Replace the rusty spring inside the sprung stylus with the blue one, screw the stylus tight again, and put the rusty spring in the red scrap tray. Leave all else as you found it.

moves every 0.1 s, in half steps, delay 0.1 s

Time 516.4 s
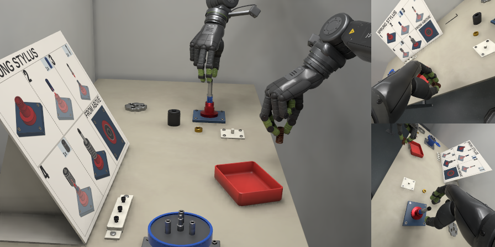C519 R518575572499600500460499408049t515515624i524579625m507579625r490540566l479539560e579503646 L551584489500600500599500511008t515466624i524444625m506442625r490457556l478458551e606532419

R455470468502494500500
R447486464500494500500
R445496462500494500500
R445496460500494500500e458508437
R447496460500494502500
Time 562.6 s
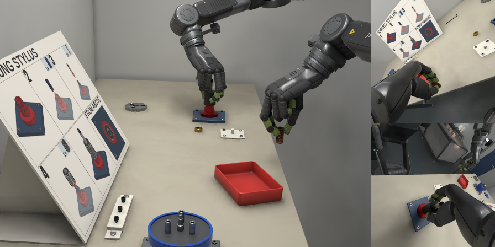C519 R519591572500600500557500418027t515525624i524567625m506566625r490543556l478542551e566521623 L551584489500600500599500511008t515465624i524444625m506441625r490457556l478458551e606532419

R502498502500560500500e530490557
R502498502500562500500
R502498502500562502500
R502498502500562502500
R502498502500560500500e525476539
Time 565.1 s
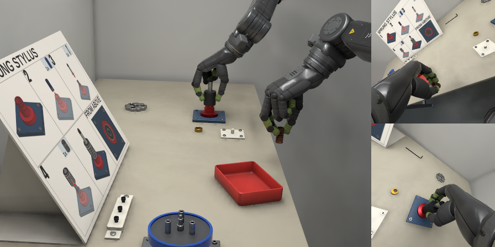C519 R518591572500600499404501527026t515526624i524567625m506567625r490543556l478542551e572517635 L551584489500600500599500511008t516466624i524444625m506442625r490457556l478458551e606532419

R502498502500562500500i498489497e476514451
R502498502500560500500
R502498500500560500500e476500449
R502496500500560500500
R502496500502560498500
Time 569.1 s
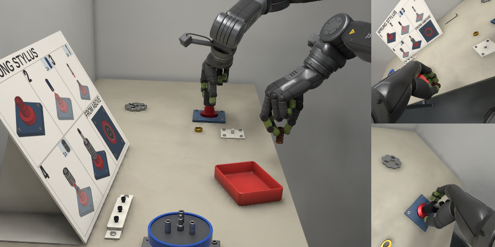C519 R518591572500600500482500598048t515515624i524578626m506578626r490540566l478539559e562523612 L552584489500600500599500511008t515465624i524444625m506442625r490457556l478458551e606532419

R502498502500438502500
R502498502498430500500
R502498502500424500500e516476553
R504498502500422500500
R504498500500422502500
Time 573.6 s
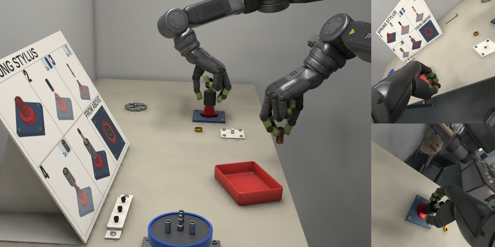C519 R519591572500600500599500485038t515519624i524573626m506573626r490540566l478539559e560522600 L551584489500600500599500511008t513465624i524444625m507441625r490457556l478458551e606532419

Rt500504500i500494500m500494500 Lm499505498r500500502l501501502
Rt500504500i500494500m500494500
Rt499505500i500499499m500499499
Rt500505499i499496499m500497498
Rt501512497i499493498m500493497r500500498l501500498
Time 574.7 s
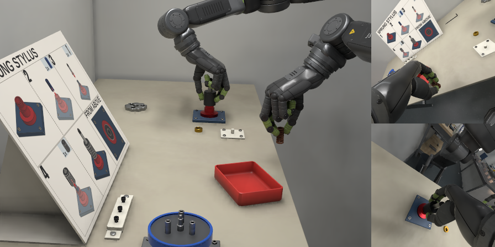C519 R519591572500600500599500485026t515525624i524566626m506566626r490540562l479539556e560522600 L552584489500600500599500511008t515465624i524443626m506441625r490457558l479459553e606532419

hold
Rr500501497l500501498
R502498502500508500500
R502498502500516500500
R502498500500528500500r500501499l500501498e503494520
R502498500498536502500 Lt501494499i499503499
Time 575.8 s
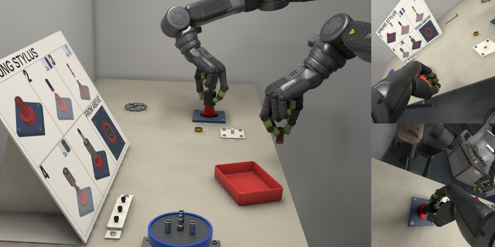C519 R519591572500600500588500453026t515525624i524566626m506566626r490542556l478542551e561522608 L551584489500600500599500511008t515466624i524444625m506441625r490457558l479459553e606532419

R502498502500556500500 Lt500493498
R502498502500562500500e522494567
R502498502500562500500 Lr500500499
R502498502498562500500 Lm500505498l500499499
R502498502498560502500 Lt501492498
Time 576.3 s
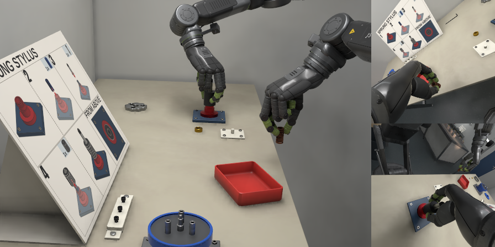C519 R519591572500600500558500419026t515525624i524566626m506566626r490542556l478542551e565521621 L551584489500600500599500511008t515466624i524444625m506441625r490458558l479459553e606532419

R502498502500562502500
R502498502500562500500e528488555
R502498502500562500500 Li499503499r500500499
R502498502500560500500
R502498502500560500500 Lt500492497
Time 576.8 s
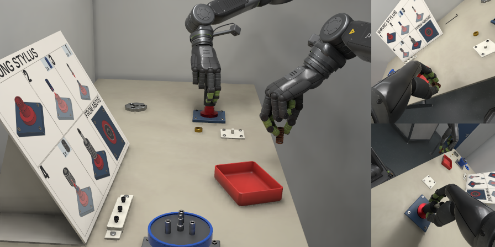C519 R519591572500600500512500401026t515525624i524566626m506566626r490542556l478542551e572520635 L551584489500600500599500511008t515465624i523443625m506441625r490458557l478458552e607532419

R502498502500562500500e523476537 Ll500500499
R502498502500562502500 Lr500499499
R502500502502562502500
R502500502502560500500
R502498502500560500500e500446504
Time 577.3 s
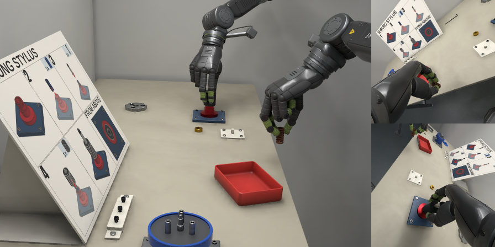C519 R518591572500600500463500407026t515525624i524566626m506566626r490542556l478542551e577514644 L552584489500600500599500511008t515465624i523443625m506441625r490457556l478458551e606532419

R502498502500558500500t503518495m500490496r500501499e496450498
R504498502500554500500t503520495m500489496e500468500 Le500498500
R504498502500554498500
R504498502500558498500
R504500500500560500500i498488496
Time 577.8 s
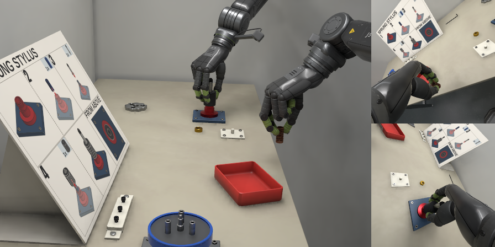C519 R518591572501600500426500432026t515525624i524566626m507567626r490543556l478542551e578506644 L551584489500600500599500511008t515465624i523443625m506441625r490457556l478458551e606532419

R504498500500564500500
R504498500500564500500
R504498502502564500500
R504498502502562500500
R504498502502562500500
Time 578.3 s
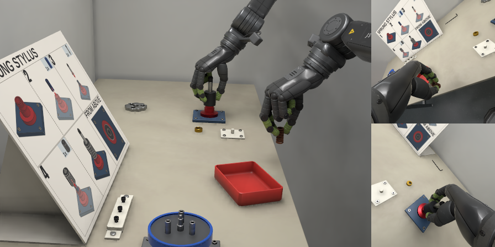C519 R518591572500600499404500471026t515525624i524566626m507567626r490543556l478542551e578512644 L551584489500600500599500511008t515465624i523443625m506441625r490457556l478458551e606532419

R504498500500562498500e475514465
R504498500500562498500
R504498500500562498500
R504498500502562500500
R504498500502562498500e472512451
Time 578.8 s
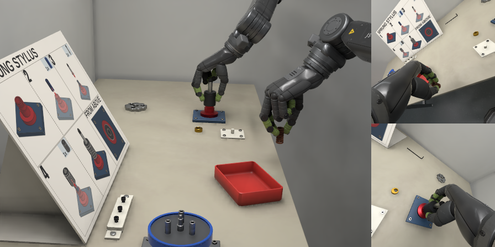C519 R518591572500600499403500525026t516525624i524566626m507567626r490543556l478542551e573516637 L551584489500600500599500511008t515465624i523443625m506441625r490457556l478458551e606532419

R504498500502562498500t502517495i499490497m499490496
R502498500500562498500t502514496
R502498500500562500500i499491498m499491497e478510451 Lt499492498m500506497
R504498500500562500500t502516496
R504496500500560500500t502515497e480504449
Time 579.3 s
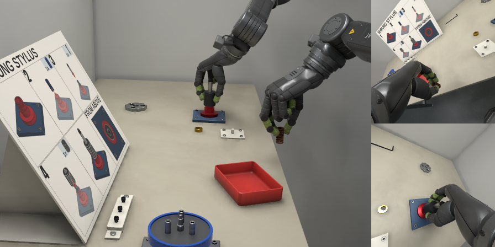C519 R518591572500600499427501569027t516524624i524566626m506566626r490543556l478542551e567520626 L551584489500600500599500511008t515465624i523444625m507441625r490457556l478458551e606532419

R504498498500562498500
R502496498500560498500t501515496
R502496498500560500500t502518495i498490497
R502496500500560500500t502519495i498489497m500489496
R502496500500556500500t502520494
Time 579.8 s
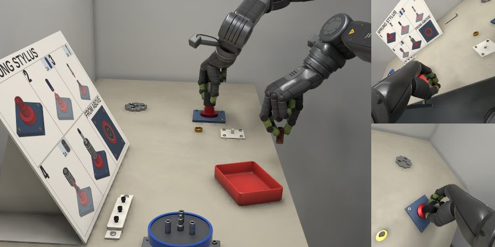C519 R518591573500600499469501595026t516525624i524566626m506566626r490543556l478542551e564522616 L551584489500600500599500511008t515466624i523444625m507442625r490457556l478458551e606532419

R502498500500550500500e491508464
R502498500500540500500t502517495i498490497m500490496
R502498500500532500500t502515497i499491498m500491497
R502498500500520500500e496496486
Rt502514497i499492498m500492497
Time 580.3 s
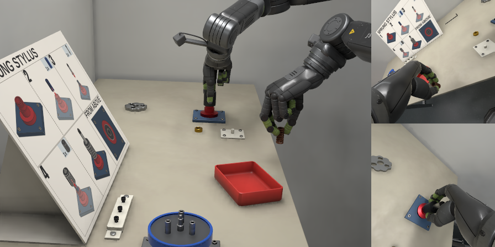C519 R518591573500600500504500600027t515524624i524566626m506566626r490543556l478542551e562525608 L551584489500600500599500511008t515466624i523444625m507442625r490457556l478458551e606532419

Rt502516496i498491497m499491497
Rt502517495i498490497m499490496
Rt502520495i498489497m499489496
Rt502514496i499492498m500492497
Rt501504499i500498499m500498499
Rt500499500i500501500m500501500
Rt500498500i500501500m500501500
Rt500498500i500502500m500502500
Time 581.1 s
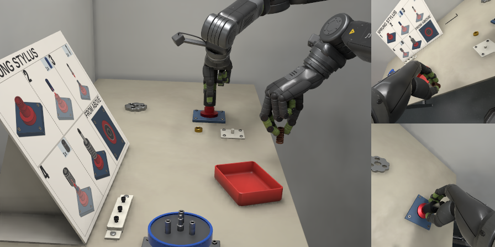C519 R518591573500600500506500600030t515523624i525567626m506568626r490543556l478542551e562524607 L551584489500600500599500511008t515466624i523444625m507442625r490457556l478458551e606532419

R502498500t500498500i500502500m500502500
Rt500495500i499508500m500507500r500499502l500499501
Rt500491500i499511499m500510499r500498504l500498504
Rt500494500i499508499l500499503
Rr500499506l501499505
Ri500501500m500501500
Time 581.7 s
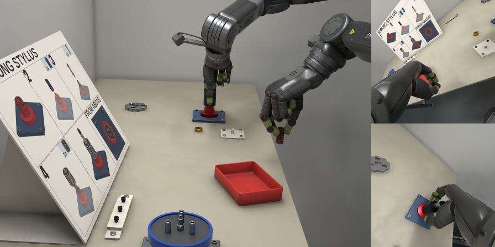C519 R518591572500600500506500600047t515515624i524578625m506578625r490541559l478540554e562524607 L551584489500600500599500511008t515466624i523444625m507442625r490457556l478458551e606532419

Rr500500504l500500503
Rl500500502
Rr500500502l500500502
Rr500500502
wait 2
R502498502500494500500l501499501
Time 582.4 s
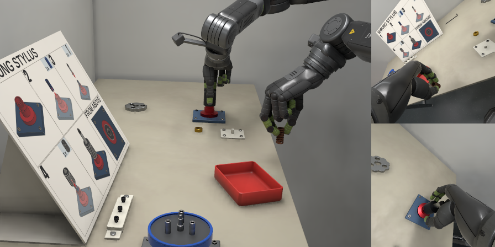C519 R518591572500600500506500600049t515515624i524579625m506579625r490541566l478540559e562524607 L551584489500600500599500511008t515466624i523444625m507442625r490457556l478458551e606532419

R502496502500486500500
R502496502500476500500 Lt501491497i500502499m499505498
R502498500498470500500
R502498500500466500500
R502498500500466500500
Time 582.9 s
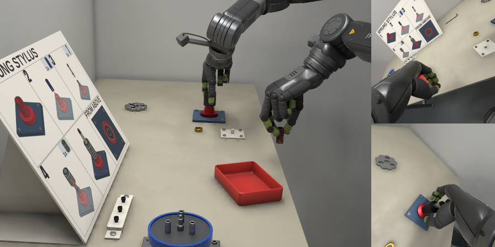C519 R518591572500600499493500600049t515515624i524579625m506579625r490541566l479539560e562523610 L551584489500600500599500511008t515465624i524444625m506441625r490457556l478458551e606532419

R502498502500460500500
R502498502500452500500
R502498502500438500500e509478540
R502498500500428500500
R502498502498424500500
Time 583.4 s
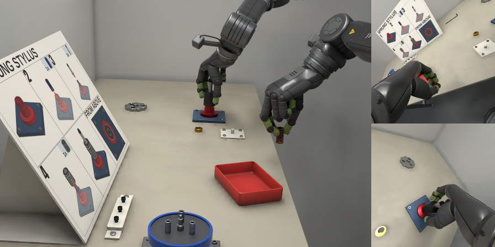C519 R518591572500600500458500591049t515515624i524579625m506579625r490541566l479539560e563521616 L551584489500600500599500511008t515465624i524443625m506441625r490457556l478458551e606532419

R504500502498422500500e520480557
R502498502498422502500
R502498500500422502500
R502496500500422502500e528482555
R502496500500422500500
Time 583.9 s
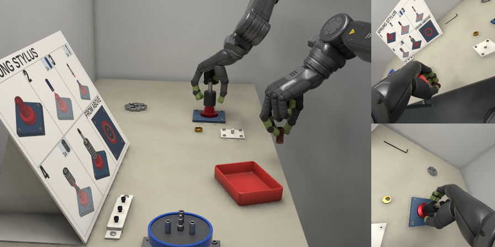C519 R518591572500600500409500542049t515515624i524579625m506579625r490541566l479539560e568516630 L552584489500600500599500511008t515465624i524443625m506441625r490457556l478458551e606532419

R502498502500422500500 Lt499492498
R502498502498422500500e532482549
R502498502498422502500
R502498502498422500500
R502500502500422500500e515472521
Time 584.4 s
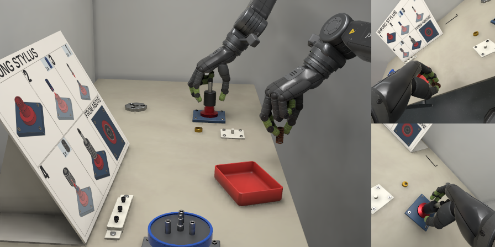C519 R518591572500600500401500486049t515515624i524579625m506579625r490541566l479539560e575511641 L551584489500600500599500511008t515465624i524443625m506441625r490457556l478458551e606532419

R502498500500424500500
R502496498498434500500
R500496498498446500500
R500496500500452502500
R500496500500454502500e498500498
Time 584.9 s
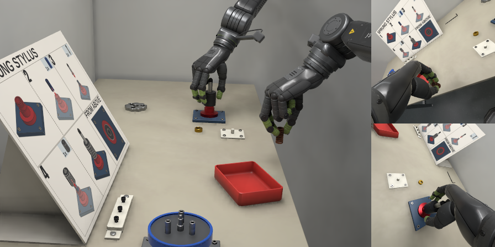C519 R519592572501600500426501432049t515515624i524579625m506579625r490541566l479539560e577504643 L551584489500600500599500511008t515465624i524443625m506441625r490457556l478458551e606532419

R500498500500452500500e508534510
R502498500500452500500e512560514
R504498500500444500500e512574510
R502498500500434500500
R502500500500426500500
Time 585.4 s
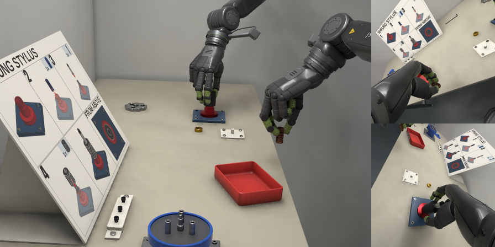C519 R518591572500600500459500409049t515515624i524579625m506579625r490541566l479539560e578511644 L551584489500600500599500511008t515465624i524443625m506441625r490457556l478458551e607532419

R502498498498422502500
R502498498498420502500
R502496498500420502500
R502496498500420500500e458508433
R502498500502420500500
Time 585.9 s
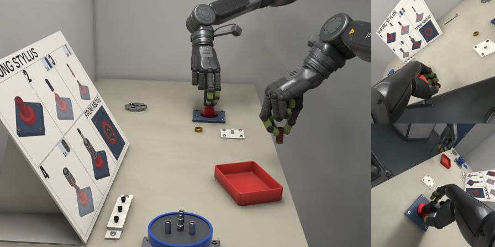C519 R518591572500600499514499401049t515515624i524579625m506579625r490541566l479539560e573521636 L551584489500600500599500511008t515465624i524443625m506441625r490457556l478458551e606532419

R502498500502422500500
R502496500502422502500
R502498500500422500500
R502498500500422500500e469498409
R502498500502422500500
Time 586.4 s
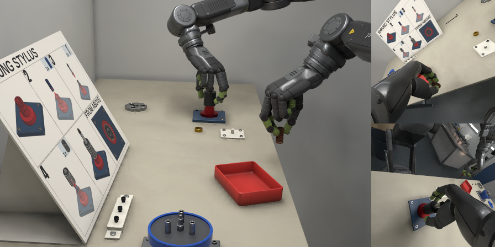C519 R519591572500600499575499434049t515515624i524579625m506579625r490541566l479539560e565523619 L551584489500600499599500511008t515465624i524443625m506441625r490457556l478458551e606532419

R502498500502422502500
R502498500502430502500
R502498502502448502500
R502498502502468500500
R502498502502484500500
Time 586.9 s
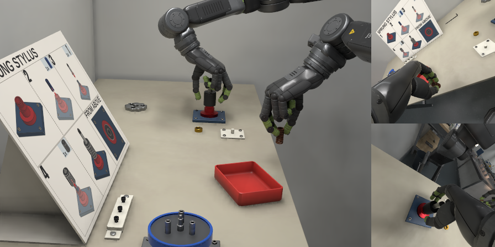C519 R519591572500600499598500481049t515515624i524579625m506579625r490541566l479539560e561522602 L551584489500600500599500511008t515465624i524443625m506441625r490457556l478458551e606532419

hold
R502498502
hold
Rt500502500i500498500m500498500
Rt500505500i500495500m500495500
hold
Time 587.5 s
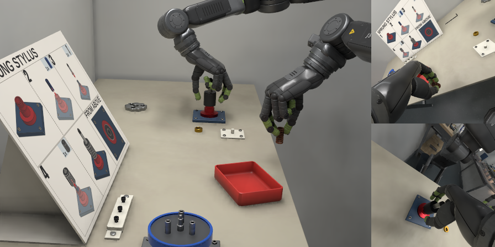C519 R519591572500600500599500486047t515515624i524578625m506578625r490541566l479539560e560522600 L551584489500600500599500511008t515465624i524443625m506441625r490457556l478458551e606532419

Rt500505500i500495500m500495500
Rt500504500i500496500m500495500
Rt500504500i500496500m500495500
Rt500504500i500496500m500495500
Rt500504500i500496500m500495500
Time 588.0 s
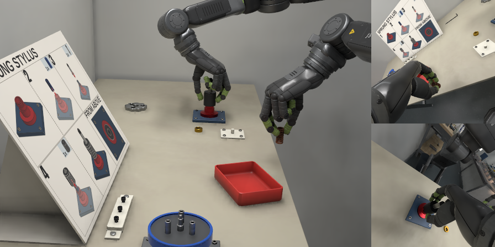C519 R519591572500600500599500486034t515522624i524571625m506570625r490541566l479539560e560522600 L551584489500600500599500511008t515465624i524443625m506441625r490457556l478458551e606532419

Rt500504500i500496500m500495500
Rt499500500i500496500m501500500
Rt500503499i500499500m500498499
Rt500511498i499496499m500494498r500500498l500501498
Rt501518496i499493498m500491497r500500497l501500497
Rt501514496i499494498m500492497
Rt501514496i499493498m500491497r500500497l501500497
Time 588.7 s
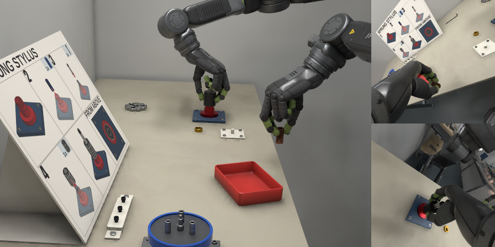C519 R519591572500600500599500486027t516526624i524567625m506568625r490541564l479539558e560522600 L551584489500600500599500511008t515465624i524443625m506441625r490457556l478458551e606532419

Rr500500497
Rl500500498
Rr500500497l500500498
hold
Rr500501497l500501498
R502498502500504500500e500494498
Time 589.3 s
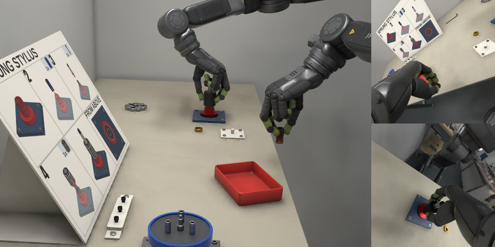C519 R519591572500600500599500486026t516526624i524567625m506567625r490540559l479539554e560522600 L551584489500600500599500511008t515465624i524443625m506441625r490457556l478458551e606532419

R502498502500512500500
R502498502500522500500t501514497r500501498l500501499
R502500502500532500500t501515496
R502500502498536500500t502516496i499493498m500491497l500501499
R502500502498532500500r499501499l500501499
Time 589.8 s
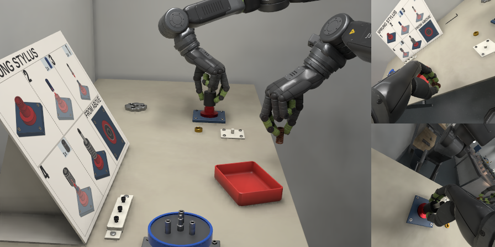C519 R519592572500600500596500471026t515526624i524567625m506567625r490542557l478541552e560522602 L552584489500600500599500511008t515465624i524443625m506441625r490457556l478458551e606532419

R502500500500530500500t503518495i499492498m499490496
R502500500500534500500t503520495i498491498m499489496
R502498500500542500500
R502498502500552500500t502518495i498492498m500490497e514494557
R502498500500558500500t502516496m500491497
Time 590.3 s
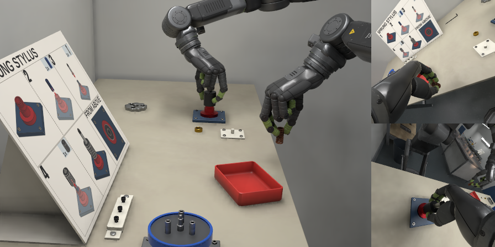C519 R519592572500600500585500448026t515526624i524567625m506567625r490543556l478542551e562523610 L551584489500600500599500511008t515465624i524443625m506441625r490457556l478458551e606532419

R502498500500560500500t502514497i499493499m500492498
R502498500498562502500t502516496i499492498m500491497
R502498502498562502500t502514496i499493498m500492497
R502498502498562500500e532492565
R502498502500562500500t502516496i499493498m500491497
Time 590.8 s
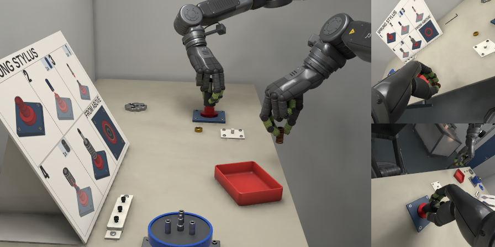C519 R519592572500600500551500414026t515526624i524566625m506567625r490543556l478542551e567522626 L551584489500600500599500511008t515465624i524443625m506441625r490457556l478458551e606532419

R502498502500562500500t502518496i499492498m500490497
R502498502500560500500t502520494i498491497m500489496
R502498500500560500500e528484545
R502498500500562500500
R502498500500562500500t503517495i499492498m500490496
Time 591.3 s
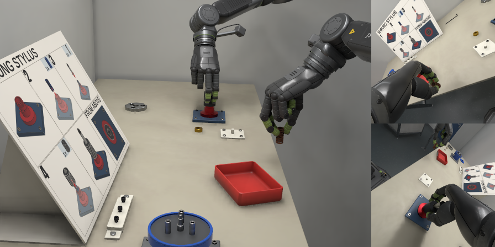C519 R519592572500600500499500400026t515526624i524567625m506567625r490543556l478542551e574519638 L552584489500600500599500511008t515465624i524443625m506441625r490457556l478458551e606532419

R502498500500562500500t502513497i499493499m500492497e519466529
R502496502500560500500t502514497m500491497
R502496502500562500500
R502498500500560500500t502517496i499491498m500490497
R502498500500556500500t502519495i499490497m500489496
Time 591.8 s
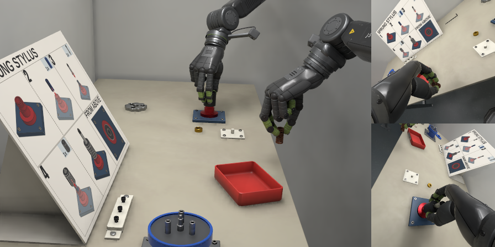C519 R518592572500600500456500410026t516526624i524567626m506567626r490543556l478542551e578511644 L551584489500600500599500511008t515465624i524443625m506441625r490457556l478458551e607532419

R504498500500552500500t502519494e498476498
R504498500500554500500t502513497i498493498m500492497
R504498500500560500500t502514496m499491497
R502498500500564500500t503516496i498492498m499490497
R502498500500564500500t503518495i499490497m500489496
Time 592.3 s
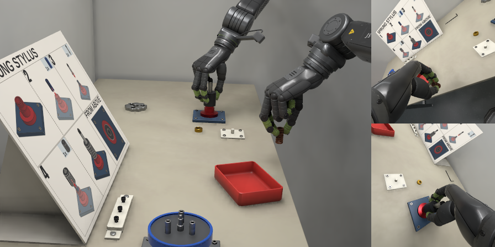C519 R518592572500600500418500443026t515526624i524567625m506567626r490543556l478542551e578507645 L551584489500600500599500511008t515465624i524443625m506441625r490457556l478458551e606532419

R502498500500562500500t503519495m500488496
R502498500500562500500m500489496
R502498500500562500500i498490497e483516477
R502498500500564500500
R502498500500562500500t501513497i498493498m500492497
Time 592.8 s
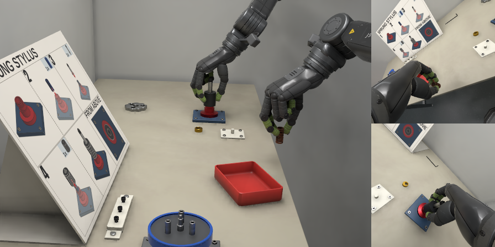C519 R518592572500600499401500484025t516526624i525567625m506567626r490543556l478542551e576514643 L551584489500600500599500511008t515465624i524443625m506441625r490457556l478458551e606532419

R502498500502562500500
R502498500502562500500e473510459
R502498500500562498500
R502498500500562498500
R502498500500560500500
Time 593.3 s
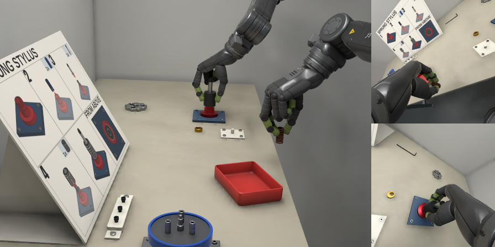C519 R518592572500600499408501539026t516526625i524567625m506567626r490543556l478542551e571517634 L551584489500600500599500511008t515465624i524443625m506441625r490457556l478458551e606532419

R502498500502560500500
R502498500500560500500e476504447
R502498500500560500500
R502496500500562500500
R502498500500562500500e484512451
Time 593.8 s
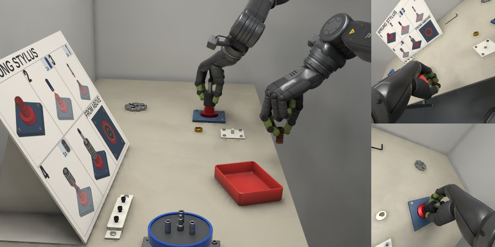C519 R518592572500600499437501578026t516525625i524567625m506567625r490543556l478542551e566519623 L551584489500600500599500511008t515465624i524443625m506441625r490457556l478458551e606532419

R502498500500562498500
R502496500500560500500
R504498502500560500500
R502498502500554500500
R502498502500546500500 Lt499491497i499504499
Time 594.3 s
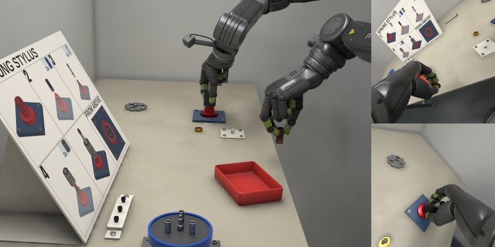C519 R518592572500600499482501598026t516525625i524567625m506567625r490543556l478542551e563523613 L551584489500600500599500511008t515465624i524443625m506441625r490457556l478458551e606532419

R502498502500536500500
R502498502500526500500
hold
R502496502500506500500
hold
